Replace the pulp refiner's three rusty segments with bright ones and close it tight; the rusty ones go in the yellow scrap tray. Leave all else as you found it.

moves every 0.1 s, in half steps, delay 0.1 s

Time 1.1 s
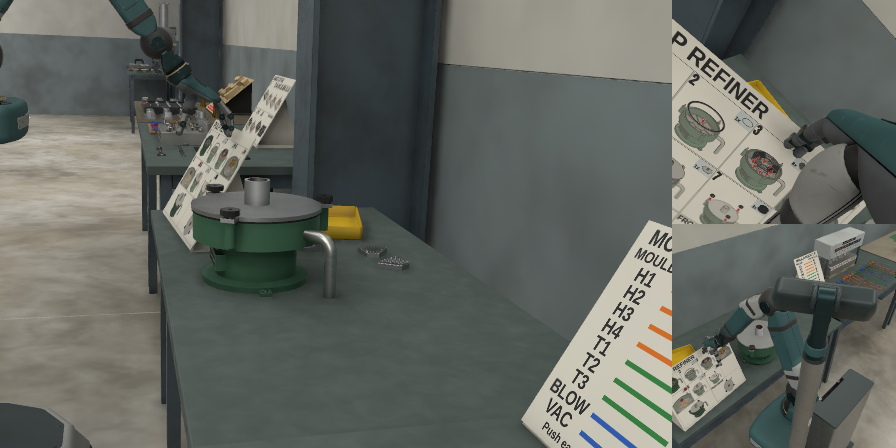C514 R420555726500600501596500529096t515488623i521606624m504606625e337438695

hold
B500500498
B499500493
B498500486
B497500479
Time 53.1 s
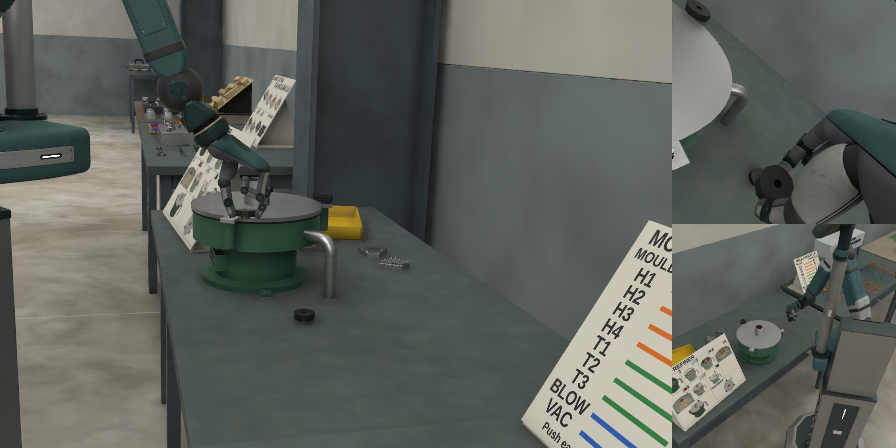C514 R465574580499600500599501511018t516524624i516568625m506545562e396443568

R530616463499508497500
R509628484
R499626497
R497610503
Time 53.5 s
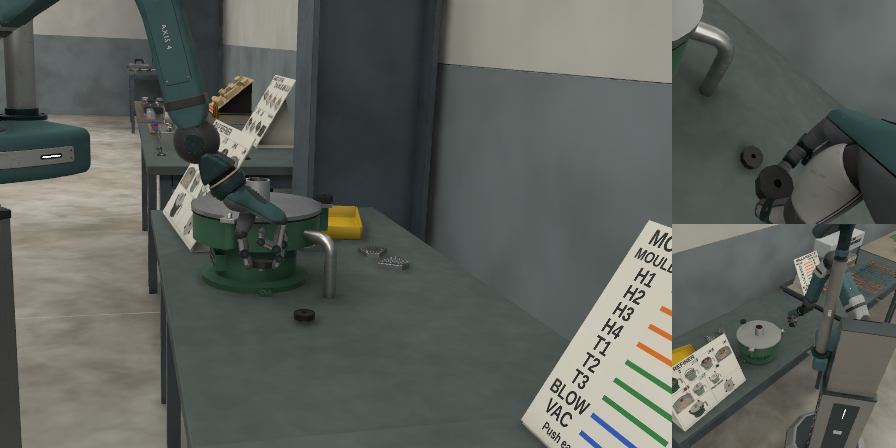C514 R472596572499600500600501504018t516524624i516568625m506545562e414460566

R499588502
R502560501
R503536499t501518495i502482495
R501516498500500500500t500506499i500494499
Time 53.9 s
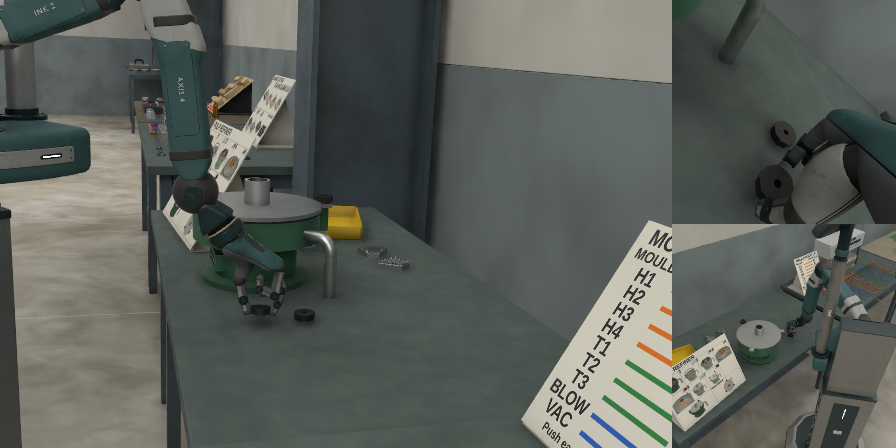C514 R471615572500600500600500504018t516524624i516568625m506545562e425476566

Rt500499500i500501500
Rt500497500i501503500
Rt500495500i501505500
Rt500490500i500512500m500499505
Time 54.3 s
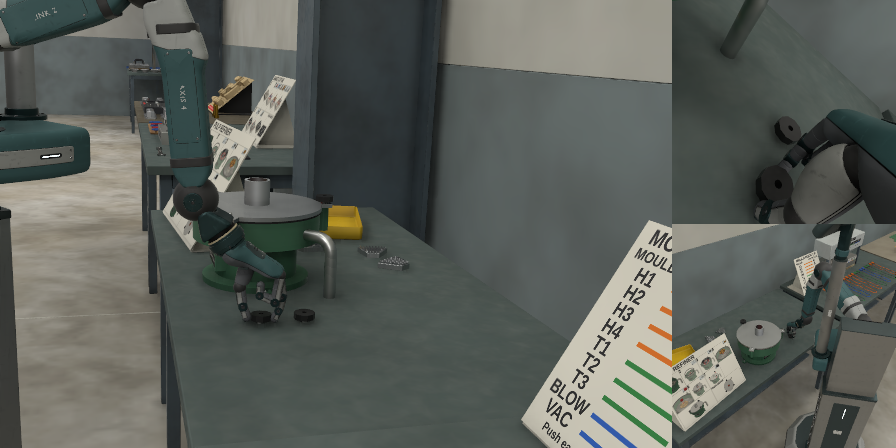C514 R472617572500600500600500504021t516522625i515570626m506545562e426478566

Rt500492500i500513500m500498507
Rt500496500i500511499m500498507
R500500500i500506499m500500506
Ri500501500m500500505
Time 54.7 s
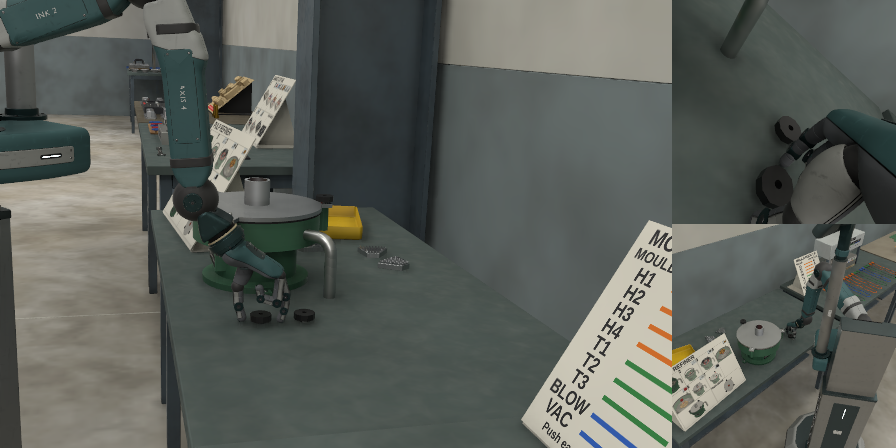C514 R471617572500600500600500504035t516513625i516583625m506543569e426478566

Ri500496501
hold
hold
R500484500i499498500
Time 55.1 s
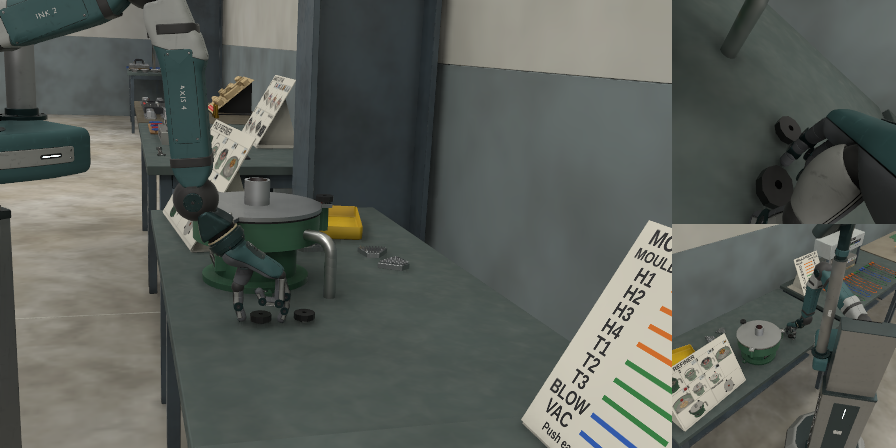C514 R472617572500600500600500504034t516514625i516582626m506543574e426478566

R501466498
R501444496
R503426499
R502404507500498500500
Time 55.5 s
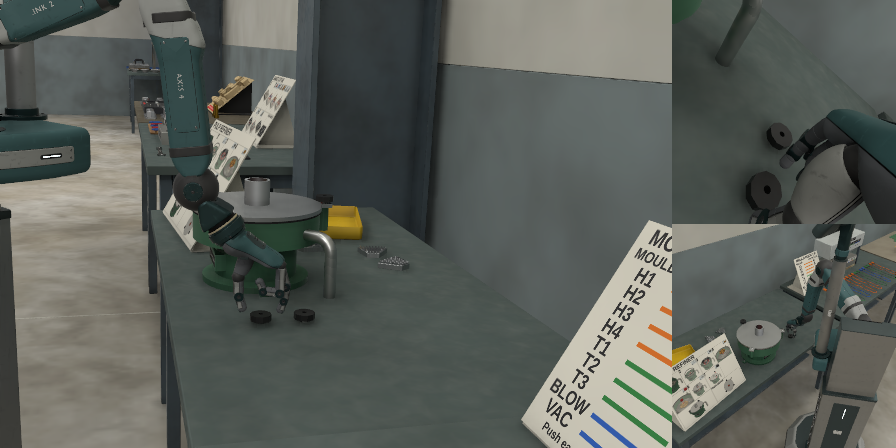C514 R472611572500600500600500504033t516514625i515580626m506543574e423472566

R504390520500494500500i501498500
R512392541500490500500i501499500
R525404560500486500500i500499500
R533422582499482502500t500501500
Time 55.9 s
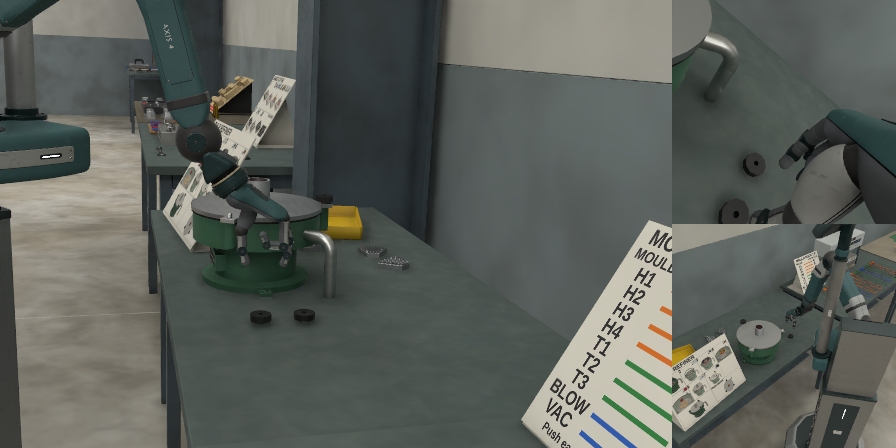C514 R473590576500600500600500508032t516514625i515579626m506543574e411456567

R535438597499480502500i500499500
R534456607500480500500t499502500
R533468611500480500500t499501500i500498500
R532476614500480500500t500501500i500499500
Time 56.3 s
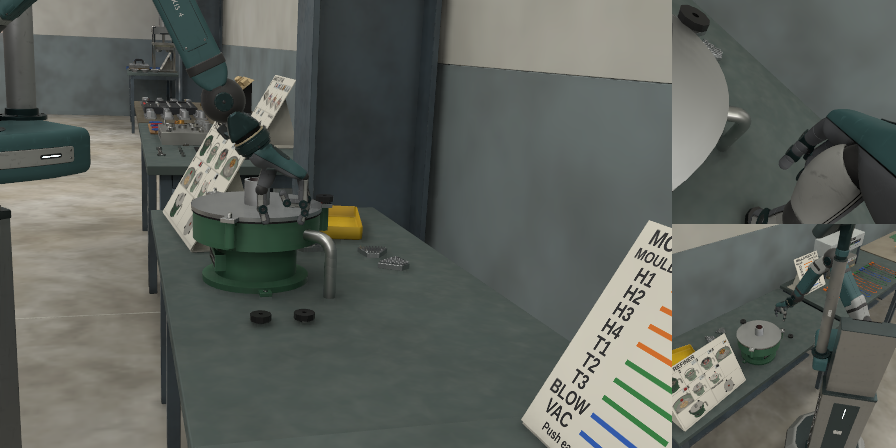C514 R480576594500600499598500521031t515515625i515578626m506543574e404451574

R533476617502480501500i500499500
R535476618503482499500t500502500
R537474618503482499500t500501500i500498500
R537474618500484500500t500502500i500499500
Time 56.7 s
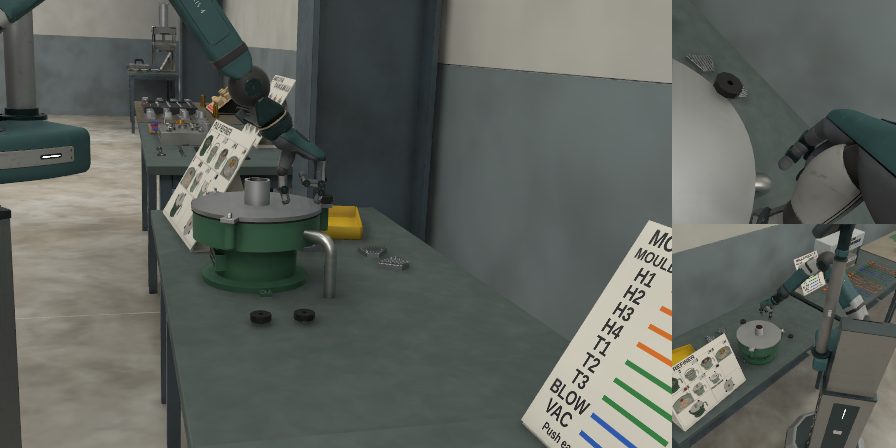C514 R487571617500600499594501535030t515516625i515577626m506543574e405454583

R535472616500484500500t500501500i500499500
R531478604501486498500t500501500
R525486587503490499500t500501500
R514506557503494499500
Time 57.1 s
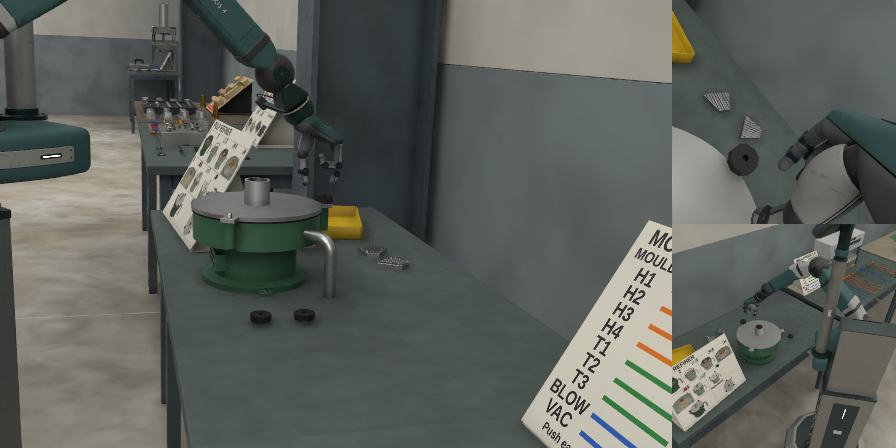C514 R495566640499600499589501545028t515517625i515576626m506543574e408460592

R506520529
R500518508501498498500
R499508502
hold
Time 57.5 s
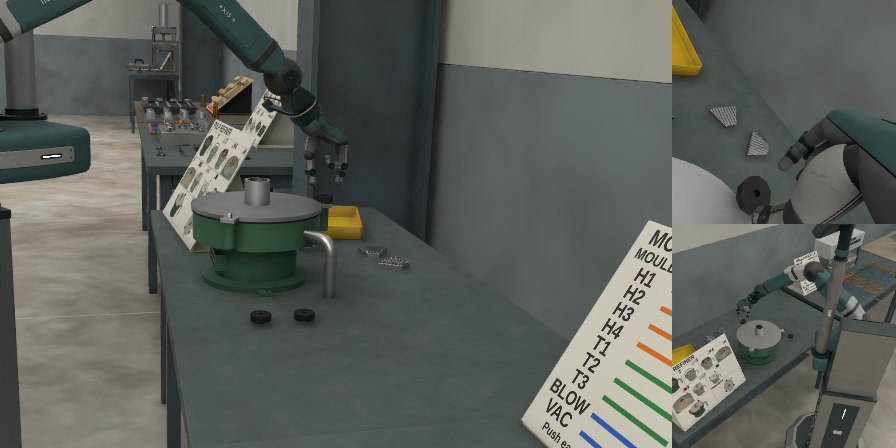C514 R497568648500600500588500548027t515518625i515576626m506543574e410465596

hold
R498508499
R499518497
R498528499
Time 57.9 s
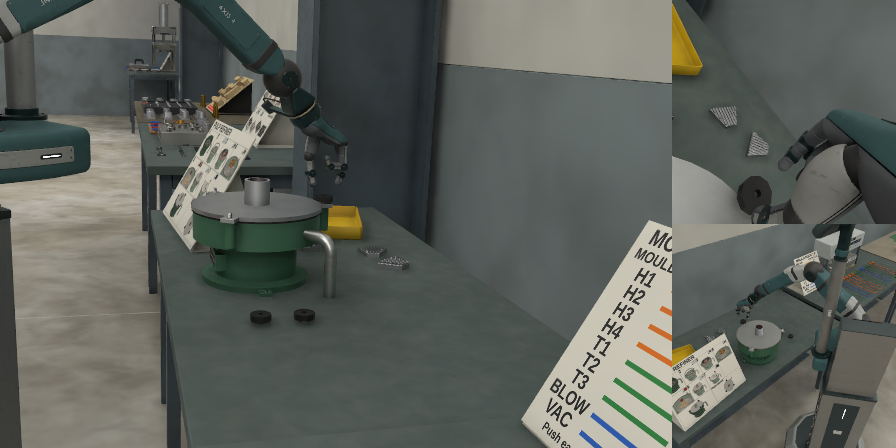C514 R497569648500600500588500548027t515518625i515576626m506543574e410465596

R500532500
R499530502
R497524495
R494514467500506500500
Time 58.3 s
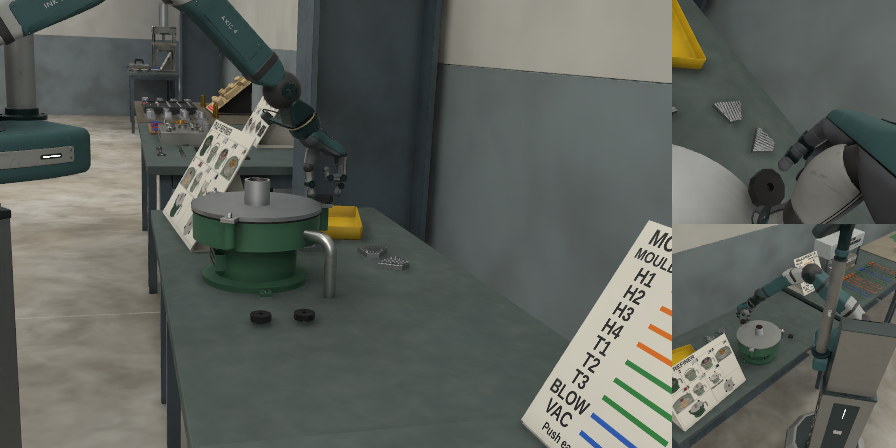C514 R497575648500600500588500548027t515518625i515576626m506543574e412469597

R490506445500508500500
R480502475500502500500
R472502523500494500500
R468502555500490500500
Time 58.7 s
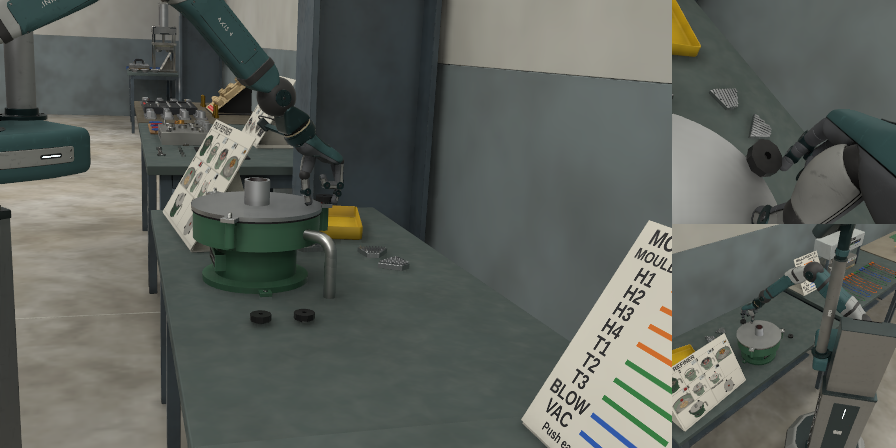C514 R494577641500600500589500546027t515518625i515576626m506543574e411466595

R469502566499488502500
R503502566i504487500
R545500550i503488499
R558504510500502500500i501497500
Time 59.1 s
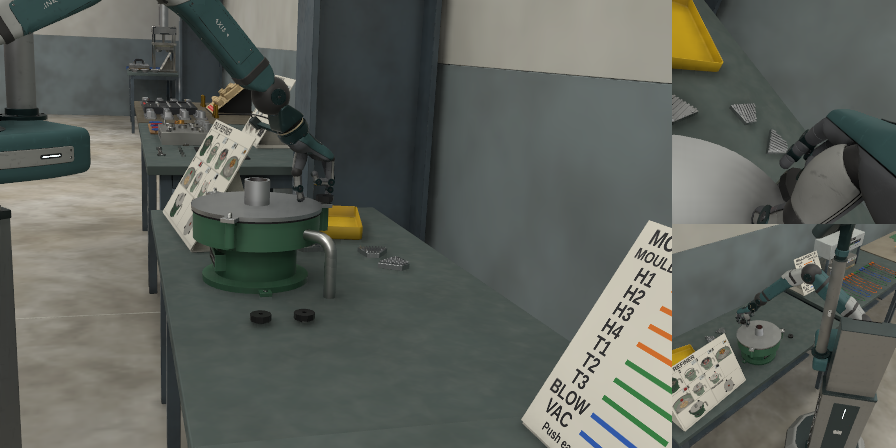C514 R491577653500600500586500551028t515518625i515577626m506543574e410469600

R544504467501508498500i499502500
R532502443501510498500
R528500436501510498500t491503500
R496500438501508498500t490509499
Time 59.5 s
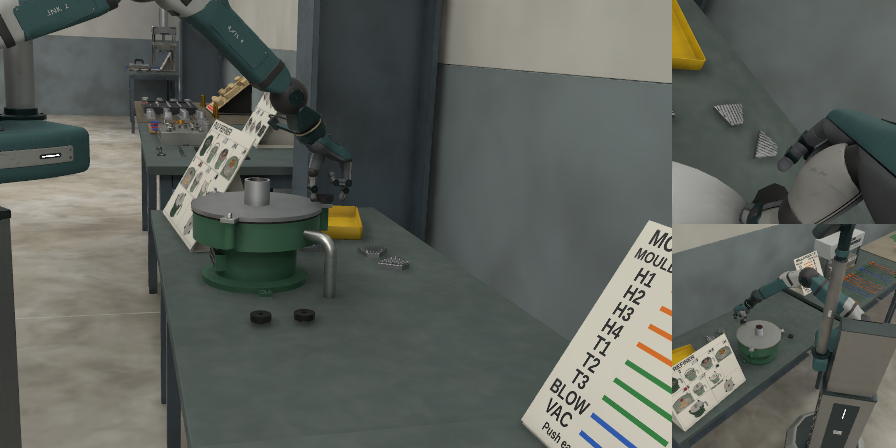C514 R500578650499600500588501547034t525510625i515575625m506543574e414474599

R451498455500502500500t492511499
R434500496500496500500t495505499
R451500537500490500500t498501500
R465502558500488500500t502498500
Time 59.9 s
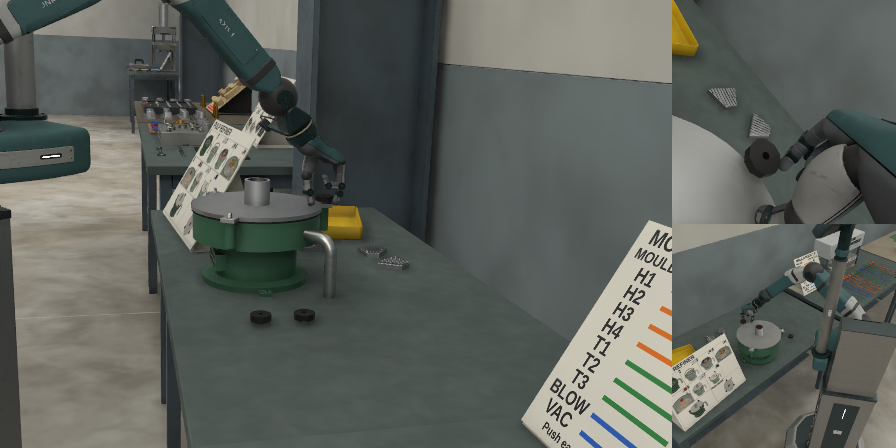C514 R494577642500600500589500545025t512520624i515576625m506543574e412467595

R467500567499488502500i503492500
R500500563498490501500t502498500i503488500
R547500546500496500500i502491499
R564504503500504500500i500499500
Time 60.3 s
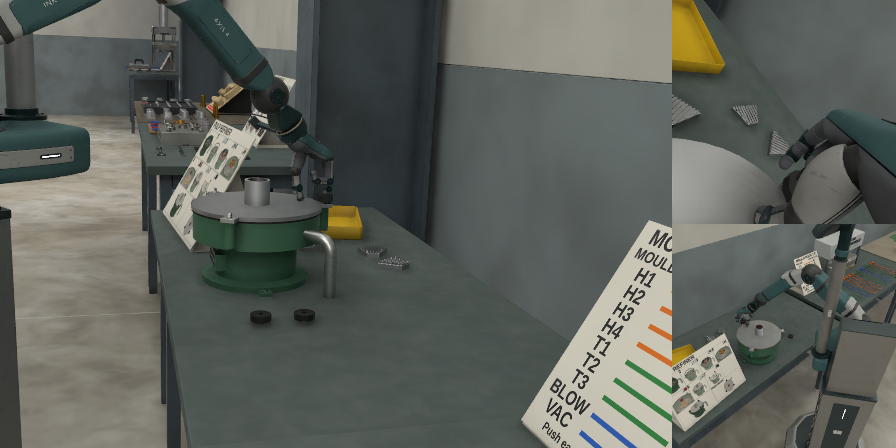C514 R491577653500600500586500552026t514518624i515576625m506543574e410469600

R549500465500510500500
R536498444500512500500i499502500
R532498439501510498500
R500498439501506498500t490510500i500501500
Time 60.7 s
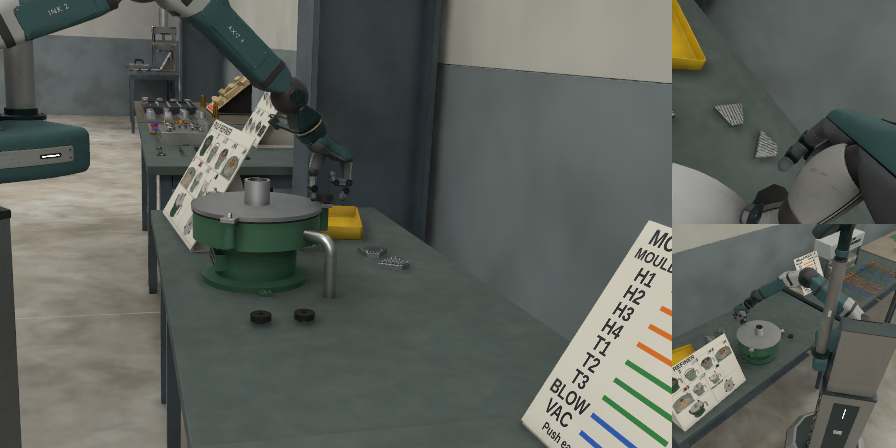C514 R500578650499600500588501547035t525509624i515575625m506543574e414474599

R456498453t492513499
R438496491500496500500t498505500
R448498532500490500500t500501500
R465504554500488500500t502498500
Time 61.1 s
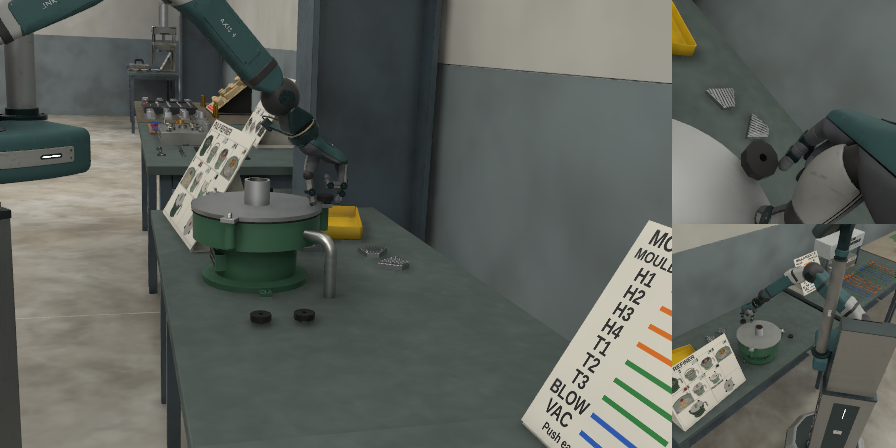C514 R495577641500600500589500545025t513519624i515576625m506543574e412467595

R468506561499488502500i502494500
R499500558499492502500i503490500
R542494546i502490499
R558496508500504500500i500498500
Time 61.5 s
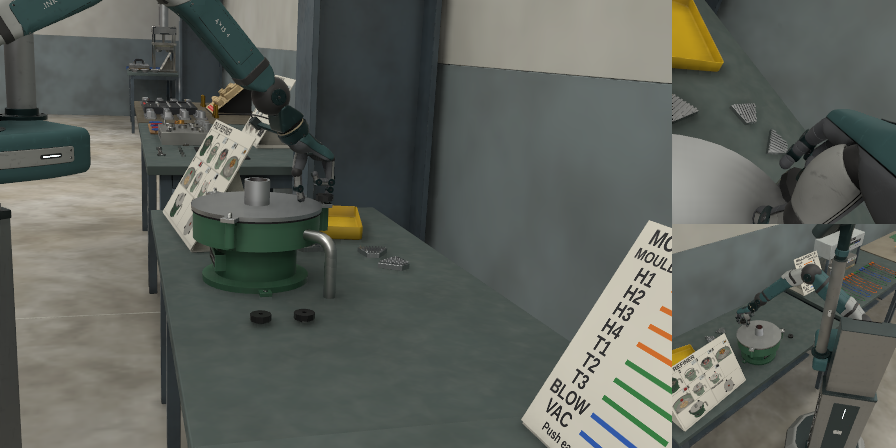C514 R491577652500600500586500551027t515518624i515577625m506543574e410469600

R546500466500508500500
R537496442501512498500i500502500
R532496437501510498500t492505500i500501500
R498498441501506498500t490511500
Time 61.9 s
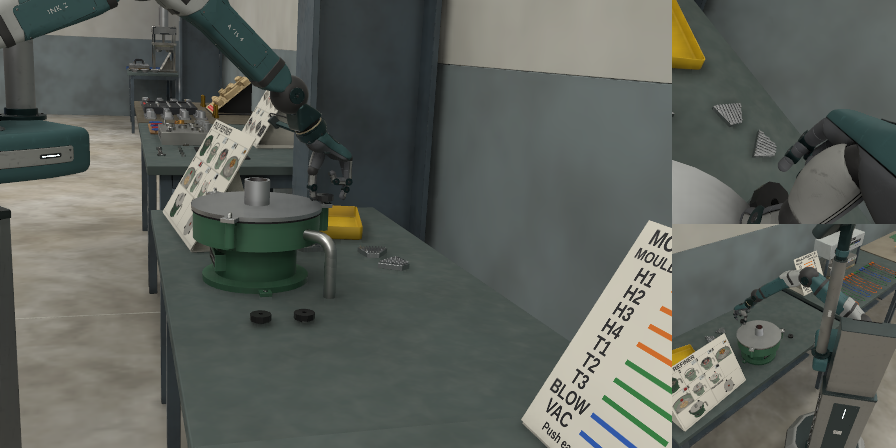C514 R500577649499600500588501547036t523509624i515575625m506543574e414473598

R450500453t495511499
R433496494500496500500t500503500
R450498533500492500500t502499500
R467504559499488502500
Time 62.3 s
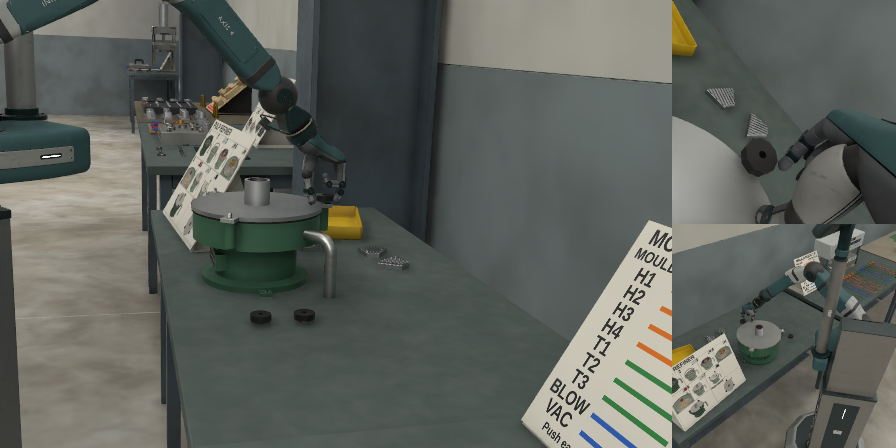C514 R495576641501600500589499545025t513520624i515576625m506543574e411466595

R470504570499488502500
R499502571499490502500i503488500
R544500555i502489500
R560502508499504502500i500498500
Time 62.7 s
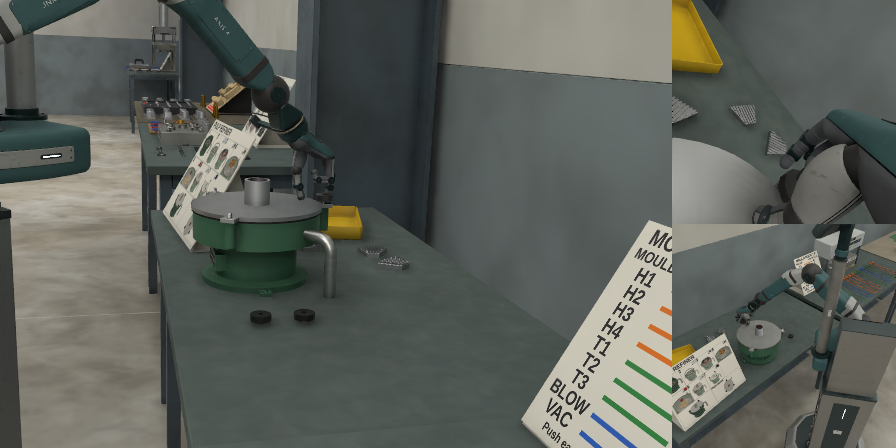C514 R491576653500600500586500551027t515518624i515577625m506543574e410468600

R547500464500510500500i500501500
R535494442501512498500
R529494434501510498500t491503500i500501500
R497496436501506498500t490509500i500501500
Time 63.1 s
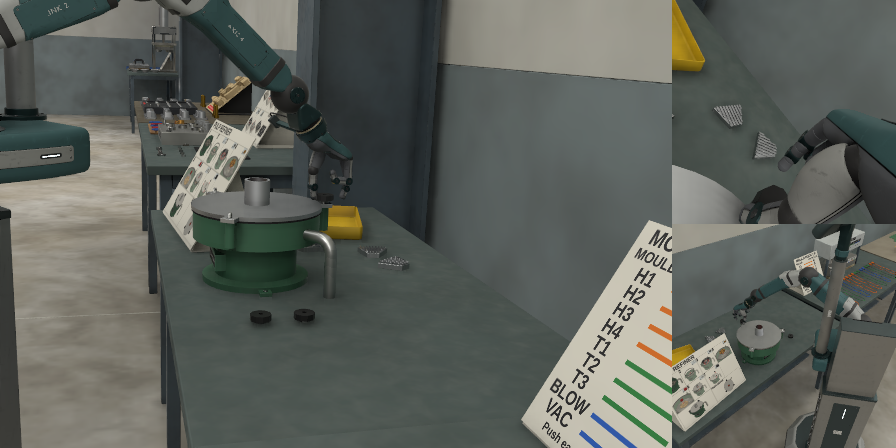C514 R500577650499600500588501547035t526510625i515575625m506543574e414473599

R452500452t492512499
R435498493500496500500t498504499
R448500532500490500500t500500499
R462506555499488502500t502498500
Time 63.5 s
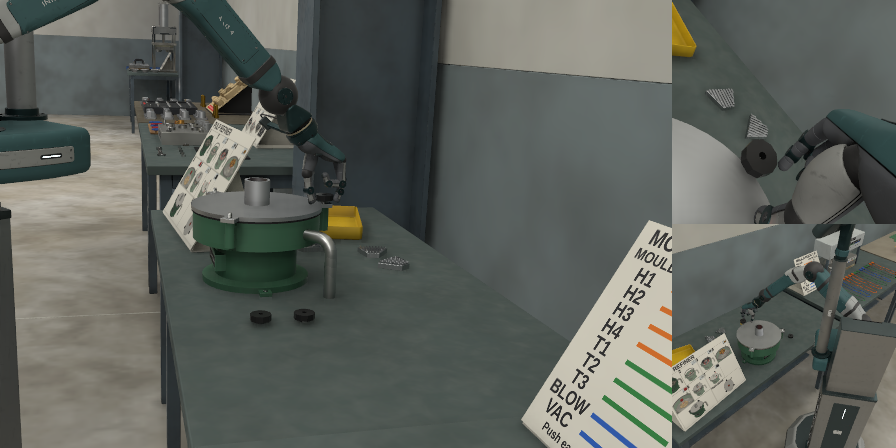C514 R495576641501600500589499545025t513519624i515576625m506543574e411466595

R468506563499488502500i503494500
R497504564i504487500
R542500548i502487500
R560502508499504502500i500496500
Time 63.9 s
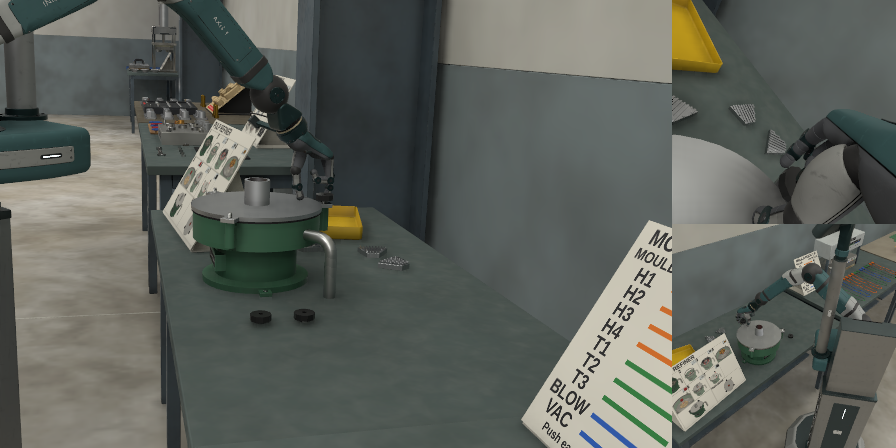C514 R491576652500600500586500551028t515517624i515578625m506543574e410468599

R548502467500508500500i499501500
R534496444501510498500
R526494437501510498500t493504500
R497496442t491509500i500501500
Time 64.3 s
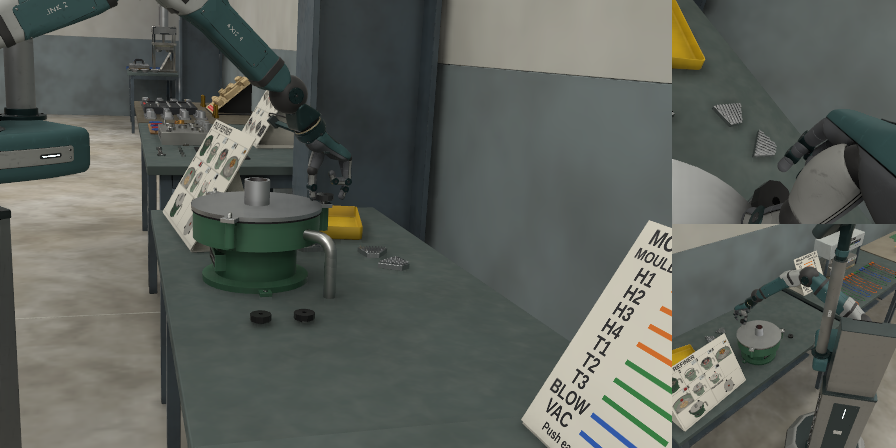C514 R500577649499600500588501547034t522510625i515575625m506543574e414473598

R455500457t495509499
R440498496500496500500t499502500
R454500534500492500500t502499500
R466504556499488502500
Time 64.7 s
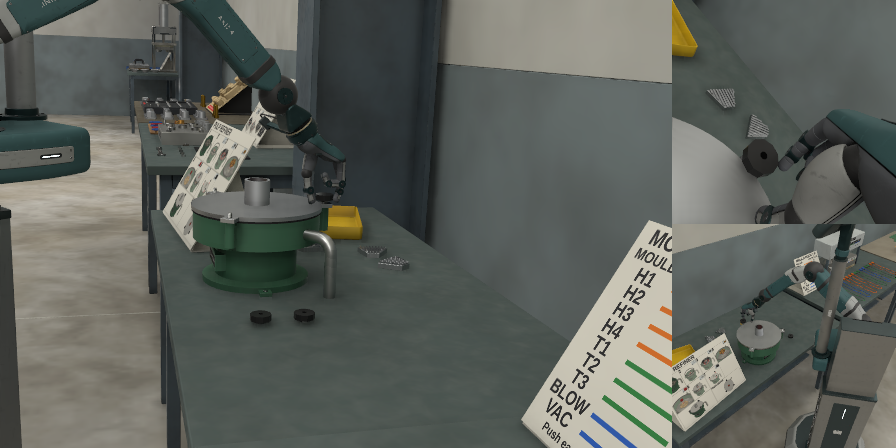C514 R495576641500600500589500545025t513520624i515576625m506543574e411466595

R467506565499488502500
R499506565i503488500
R545502550i502488500
R563502507500504500500i501497500
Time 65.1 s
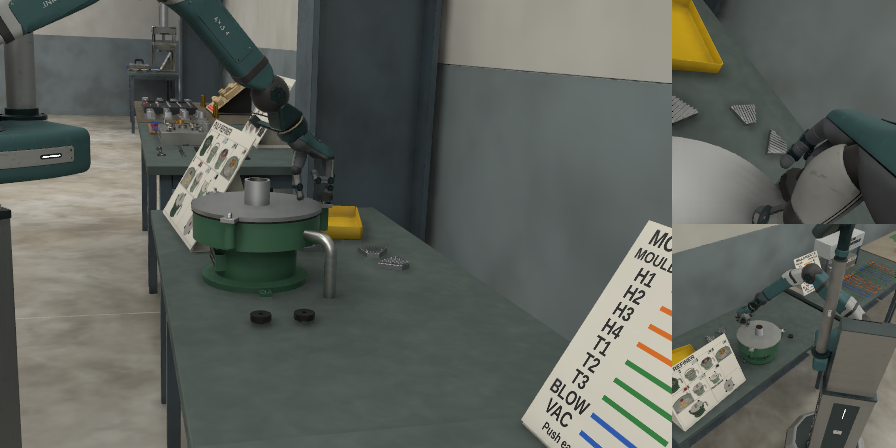C514 R491577653500600500586500551028t515518624i515577625m506543574e410468600

R548500467500508500500i500501500
R534494444501510498500
R528494437501510498500t491504500i499502500
R498496441t490510499
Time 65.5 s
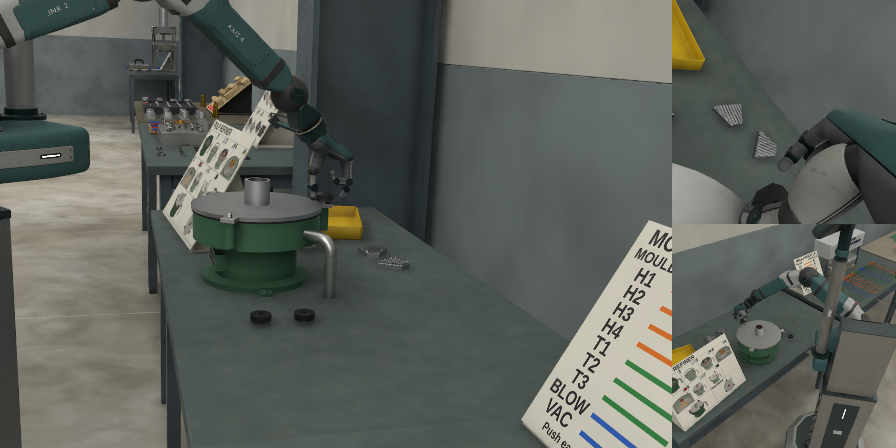C514 R500577650499600500588501547035t524509625i516575625m506543574e414473598

R456498453500502500500t493512499
R452496473t499503500
R478498489500500500500t501500500
Rt502498500
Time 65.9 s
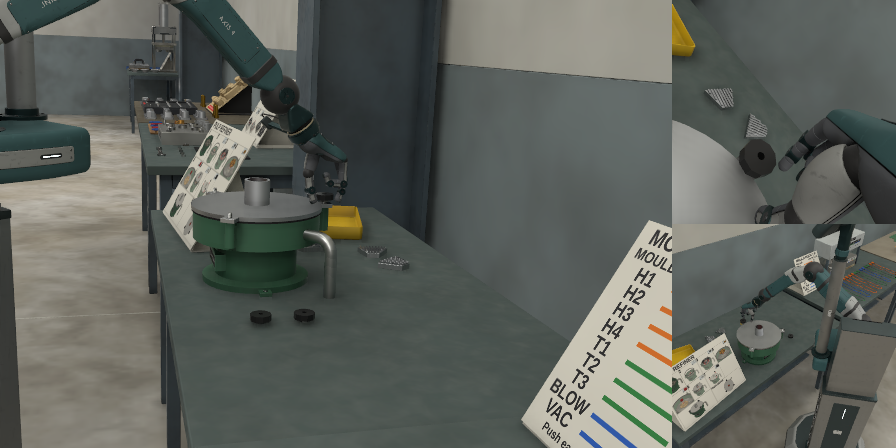C514 R496576640500600500590500544025t513520624i515576625m506543574e412466594

hold
R496498505
R485498522500496500500
R472502544500490500500
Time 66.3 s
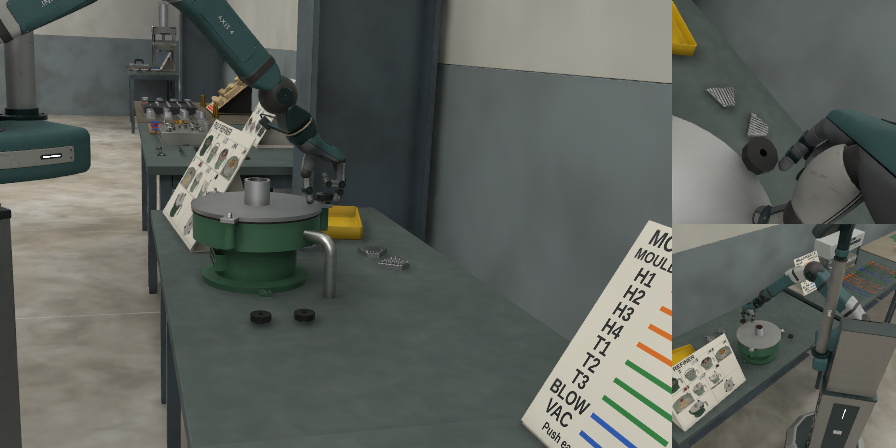C514 R496576640500600500590500544027t515518624i515576625m506543574e412466594

R464502556500488500500
R464502562500488500500
R503502559i503488500
R548502546i502489499
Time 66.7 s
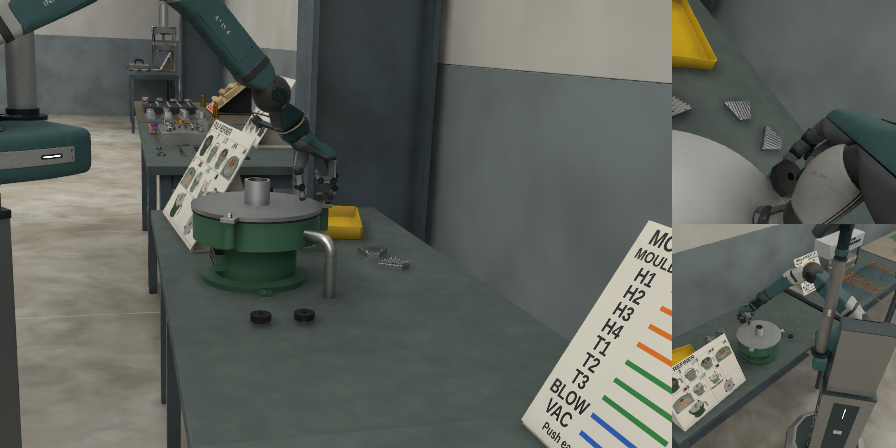C514 R491576650500600500586500550030t515518624i514583625m506543574e409466598

R560502508499504502500i501497500
R546500468500508500500i500501500
R532494445501510498500
R527496435501510498500t492504500
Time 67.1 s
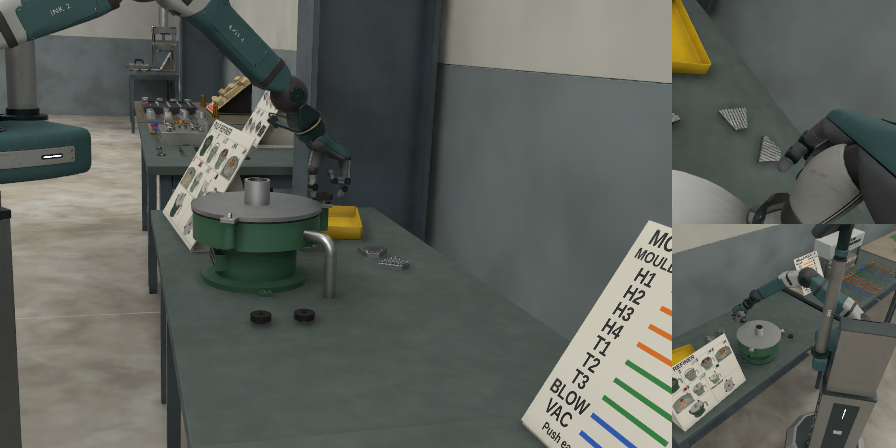C514 R499577653499600500587501549029t523514624i515574625m506543574e414473600

R496494438501508498500t490510500i500501500
R454494452t493511499
R439492494500496500500t498503499
R454498534498490499500t501500500
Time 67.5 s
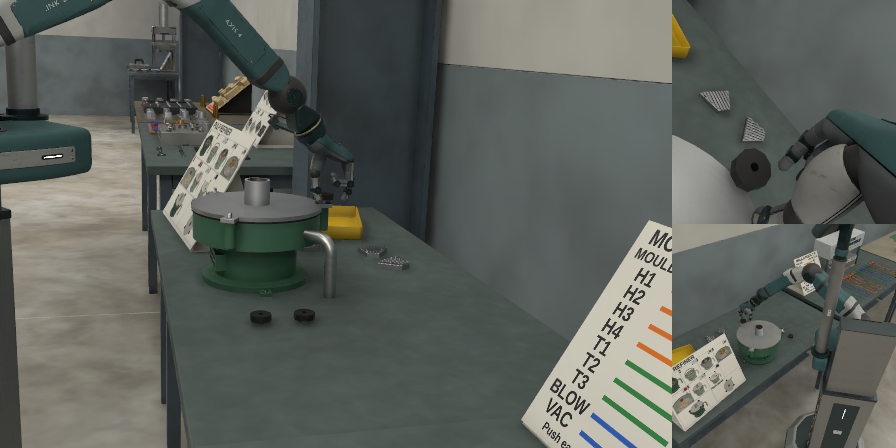C514 R498576641500600500590500544026t514518624i515576625m506543574e412467594

R468504555499488502500
R472506565499488502500i502494500
R501504563i503489500
R546502548t500499500i502490500
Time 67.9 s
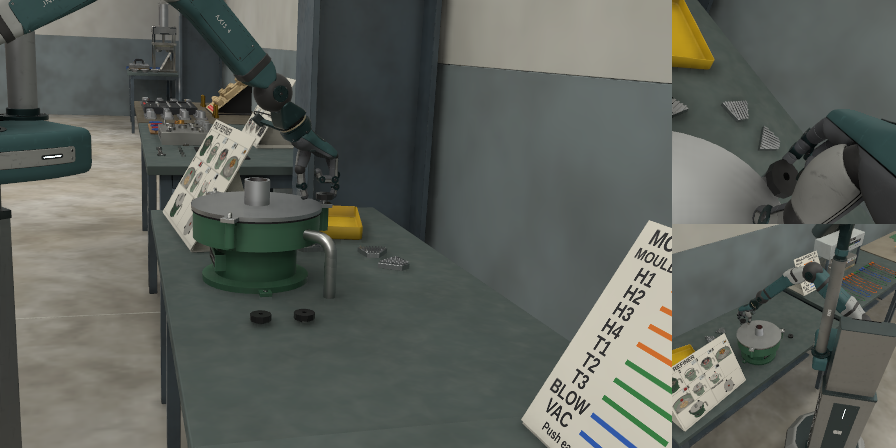C514 R491576649500600500587500550030t515518624i514583625m506543574e410466598

R563502507500504500500i500498500
R548504467500508500500i500501500
R534500444501510498500
R528502436501510498500t491505500
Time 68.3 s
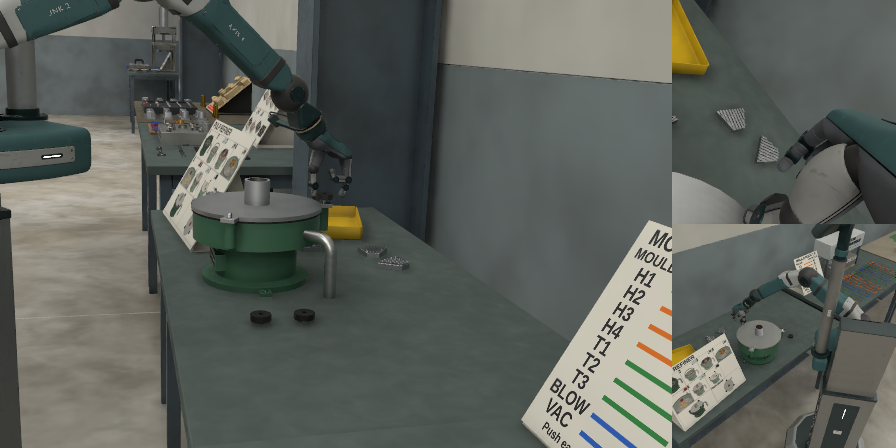C514 R500576653499600500587501549031t524513625i515574625m506543574e414473600

R496504440501508498500t490512500i500501500
R451506455500502500500t493512499
R435500499500496500500t498503499
R449498537500490500500t501500500
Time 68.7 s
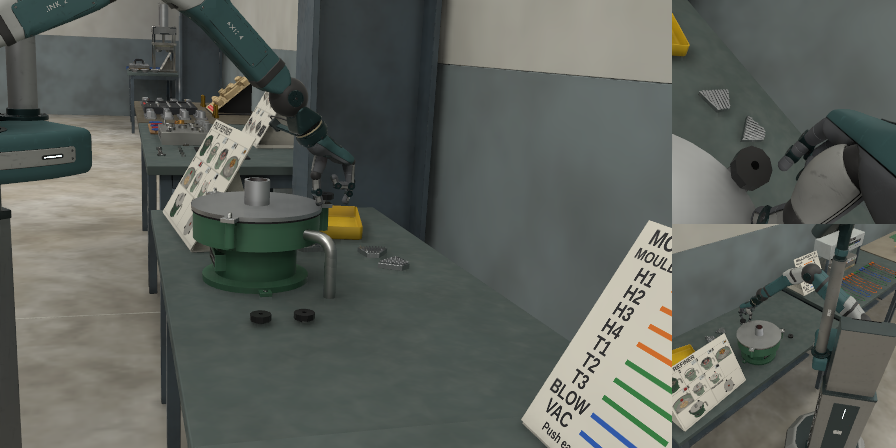C514 R499577641500600500590500544026t514518624i515576625m506543574e413468595

R464502556500488500500t502498500
R468502561499488502500
R501500557i502489500
R549498544i500492500
